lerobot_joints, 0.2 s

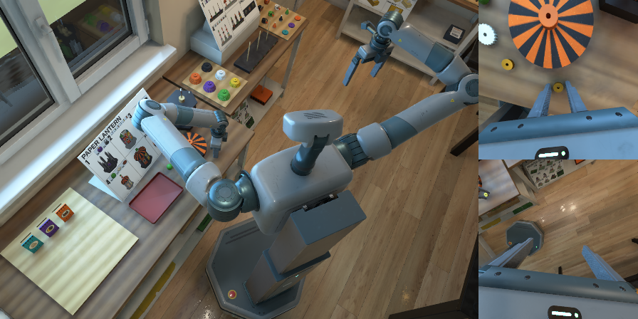R joints 13 112 12 119 -58 100 -148, 360 -484 475, 0 0 -100, 0 -100 0, 128. L joints 88 19 -123 108 -104 59 153, 498 68 14, 0 0 -100, 86 -52 -1, 37. Torso joints 732. Base. Camera -291 456 1490, 42 -28 -87, -41 -91 9
{"right_j1.pos": 12.9, "right_j2.pos": 112.3, "right_j3.pos": 12.3, "right_j4.pos": 119.3, "right_j5.pos": -57.9, "right_j6.pos": 100.0, "right_j7.pos": -148.0, "right_grip.pos": 100, "left_j1.pos": 88.1, "left_j2.pos": 19.2, "left_j3.pos": -123.3, "left_j4.pos": 108.5, "left_j5.pos": -103.9, "left_j6.pos": 58.9, "left_j7.pos": 152.7, "left_grip.pos": 29, "t1.pos": 732.1, "forward.pos": 0.0, "left.pos": 0.0, "turn_left.pos": 0.0}

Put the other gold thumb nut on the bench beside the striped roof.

{"right_j1.pos": 12.9, "right_j2.pos": 112.3, "right_j3.pos": 12.3, "right_j4.pos": 119.3, "right_j5.pos": -57.9, "right_j6.pos": 100.0, "right_j7.pos": -148.0, "right_grip.pos": 100, "left_j1.pos": 88.1, "left_j2.pos": 19.1, "left_j3.pos": -123.3, "left_j4.pos": 108.4, "left_j5.pos": -103.9, "left_j6.pos": 58.9, "left_j7.pos": 152.7, "left_grip.pos": 28, "t1.pos": 732.1, "forward.pos": 0.0, "left.pos": -0.1, "turn_left.pos": 0.0}
